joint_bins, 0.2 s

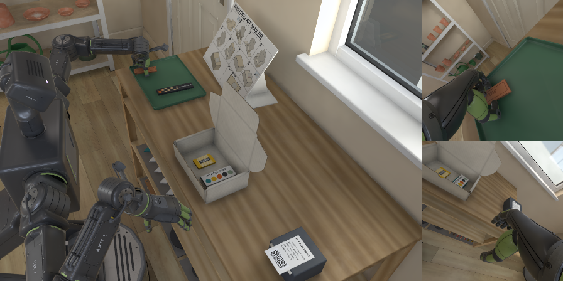R joints 123 89 -84 133 93 -89 40, 339 -325 953, 0 -1 -100, 100 8 0, 78, tips 15 1 124, 21 93 126, 4 93 126, -12 94 122, -27 93 108. L joints 113 84 -115 96 56 -95 101, 401 596 799, 1 0 -100, -1 -100 0, 17, tips 17 -24 106, 17 -69 107, 6 -44 69, -10 -40 61, -20 -39 55. Torso joints 232. Base. Camera 290 -902 1843, 20 68 -71, 97 -26 2

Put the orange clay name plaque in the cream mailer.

128 128 128 128 128 128 128 206 128 128 128 128 128 128 128 128 128 128 128 128 128 128 128 134 129 135 129 128 120 119 6 128 128 128 128 128 128 128 128 127 128 128 127 127 128 127 128 128 128 128
